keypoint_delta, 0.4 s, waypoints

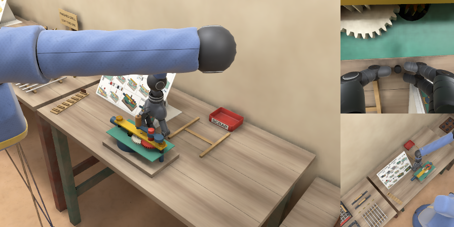R -35 878 1137, -3 100 3, -68 -4 73, 27, tips 0 -25 159, 15 24 160, -15 24 160. Base. Camera 889, 2 56 83, 100 -4 0

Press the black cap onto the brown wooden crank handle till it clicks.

R500505499497499503503500496t500500500i500500500m500500499 B500500500
